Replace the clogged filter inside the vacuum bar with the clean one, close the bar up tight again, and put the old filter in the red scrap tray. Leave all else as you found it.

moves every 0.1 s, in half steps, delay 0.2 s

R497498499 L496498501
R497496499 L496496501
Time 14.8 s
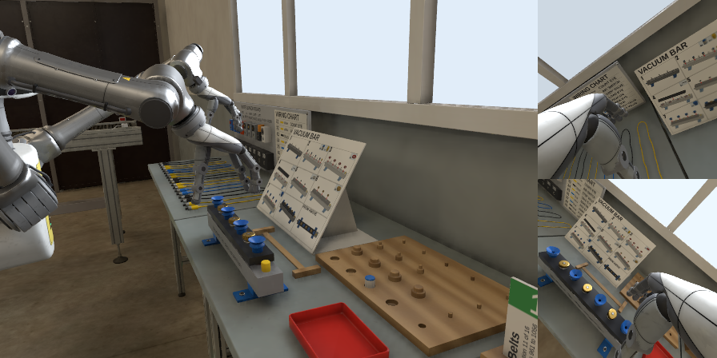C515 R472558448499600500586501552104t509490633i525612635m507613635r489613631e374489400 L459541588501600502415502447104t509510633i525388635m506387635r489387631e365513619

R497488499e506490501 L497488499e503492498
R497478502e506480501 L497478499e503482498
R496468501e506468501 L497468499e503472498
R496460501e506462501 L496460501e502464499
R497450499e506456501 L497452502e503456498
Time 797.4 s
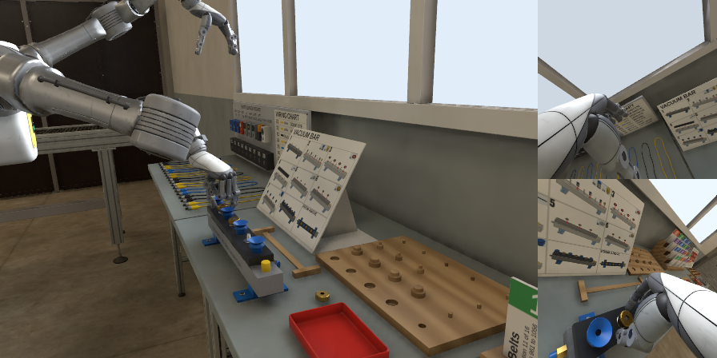C515 R464584507499600500586501449021t514525634i517577635m507548575r489543568e450522432 L459479588501600502415502447104t509510633i525388635m506387635r489387631e365449619

R497496499500442500500t500499500r500500501
R496496498502428499500i499500500
R496498501502418499500e477452428
R496498501502408499500
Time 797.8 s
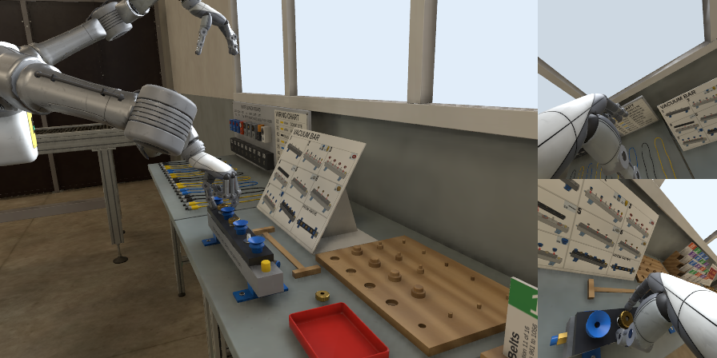C515 R464584507499600499598501479021t514525634i517577635m507547580r489543571e448515423 L459479588501600502415502447104t509510633i525388635m506387635r489387631e365449619

R497498499503404501500
R496498498503404501500
R497496499503406501500e473442453
R497496499503412501500
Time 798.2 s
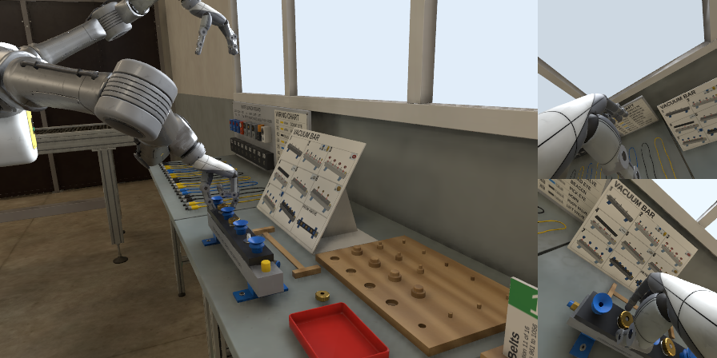C515 R464584507500600498591501542021t514524634i516577635m507547580r489543571e442504409 L459479588501600502415502447104t509510633i525388635m506387635r489387631e365450619

R498496501503422501500
R498498501503436501500
R497496502501452502500
R497496502501470502500
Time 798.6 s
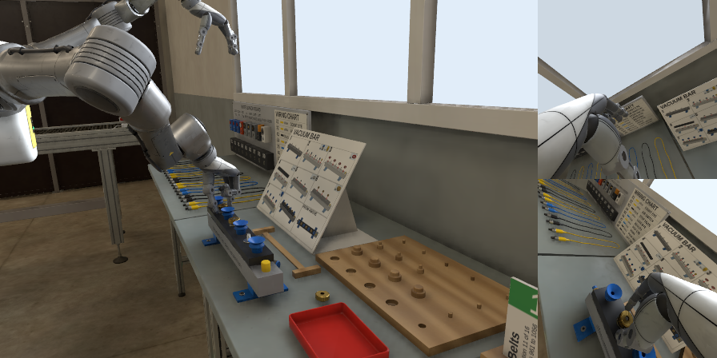C515 R463584507501600498552501586022t514524634i516577635m507547580r489543571e439495405 L459479588501600502415502447104t509510633i525388635m506387635r489387631e365449619

R496496501501486502500
hold
hold
hold
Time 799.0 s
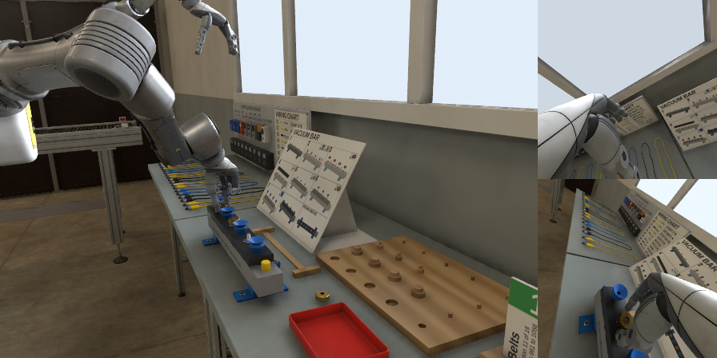C515 R463584507500600499535501594022t514524634i516577635m507547580r489543571e440491406 L459479588501600502415502447104t509510633i525388635m506387635r489387631e365449619

Rt500503500i500496500
Rt500504500i500495500
Ri500495500
Rt500503500i500495500
Rt500503500i500495500
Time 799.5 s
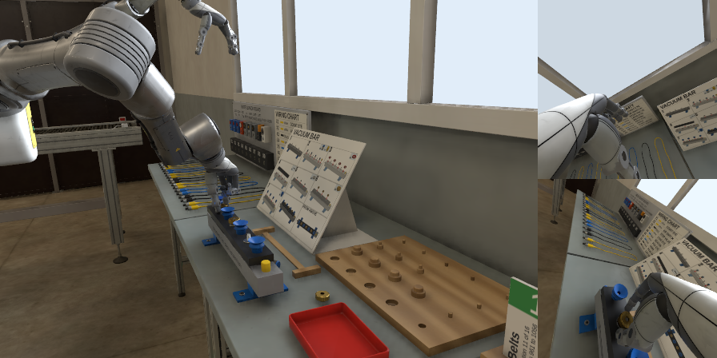C515 R463584507500600499535501594017t515527634i516574635m507547580r489543571e440491406 L459479588501600502415502447104t509510633i525388635m506387635r489387631e365449619

Rt501503500i501495500
Rt500499500i501494500
Rt500503500i501496499
Rt501508498i501492497m500500497r500501498
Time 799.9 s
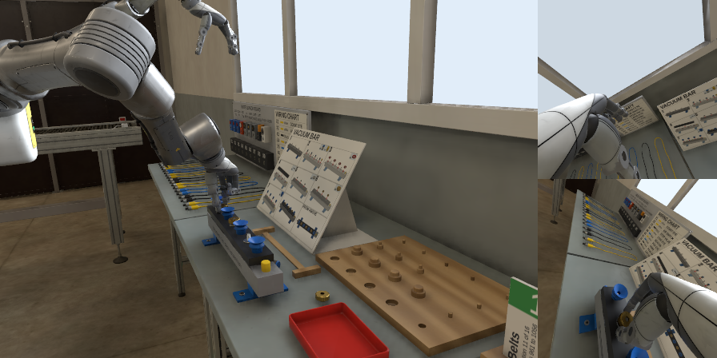C515 R463584507500600499535501594014t515528634i517569636m507547580r489543571e440491406 L459479588501600502415502447104t509510633i525388635m506387635r489387631e365449619

Rt501513497i501489496r500500497
R497498499500508500500t501512497m500500496r500500497
R496496501500522500500t501512497m500500497r500500497
R496498501500542500500t501511497i502489497m500500497r500500497
R497498499502558499500t501511497m500500497r500500497e500536500
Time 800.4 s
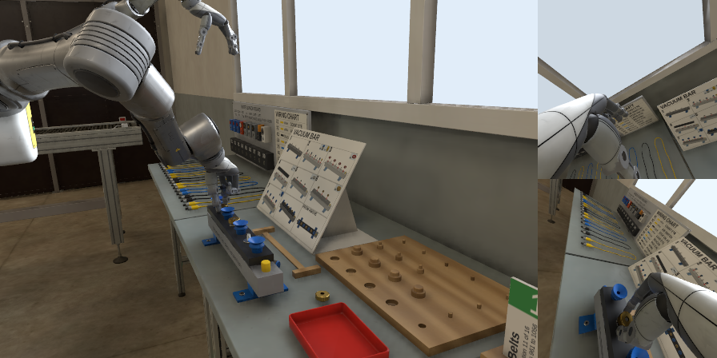C515 R463584507500600499541501591012t515530634i516568635m507547576r489543568e439493405 L459479588501600502415502447104t509510633i525388635m506387635r489387631e365449619

R497498499501572497500
R497498502499582498500t501510498m500500497r500501497
R497498502500590500500
R497498502500596500500t501510498m500500497r500501497e534560559
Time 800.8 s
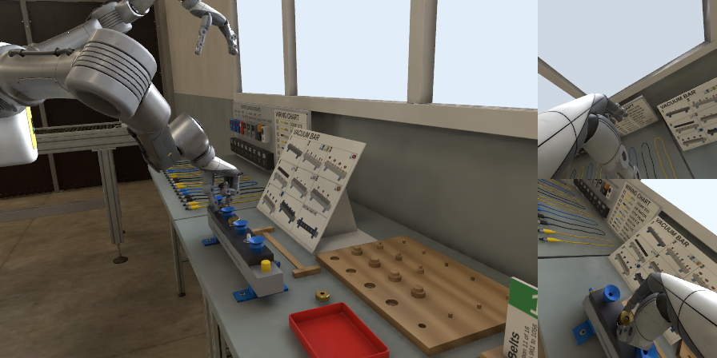C515 R463584507500600500579501562011t515530634i517569635m507547573r489544564e440501407 L459479588501600502415502447104t509510633i525388635m506387635r489387631e365449619

R496498501497596499500
R494498502497594499500t501510498m500501497r500501498
R494496502497588499500e531554583
R494496502497578499500
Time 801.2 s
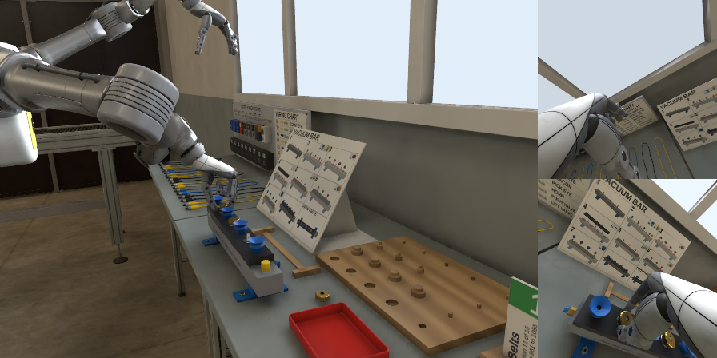C515 R464584507499600501600501500011t515530634i517569635m507547569r489545561e446513419 L459479588501600502415502447104t509510633i525388635m506387635r489387631e365450619

R494498502494564499500
R494498502496548501500e516520552
R496498501497530499500
R496498501497514499500
